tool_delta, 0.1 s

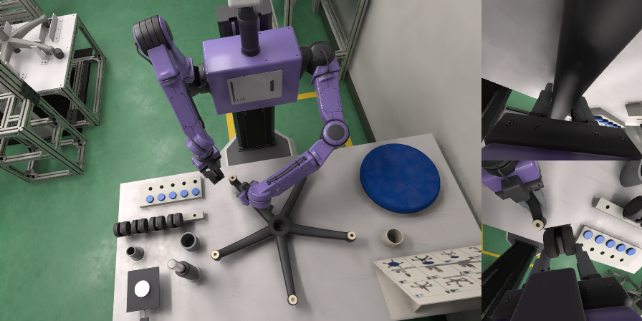R -213 1032 486, -1 100 0, -77 0 -64, 50. L -105 1184 451, -38 83 41, -72 1 -69, 36. Base. Camera 1211, -8 89 45, 100 9 0

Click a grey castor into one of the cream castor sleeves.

R527455502501501492490 L500501500499500500464 B500500500
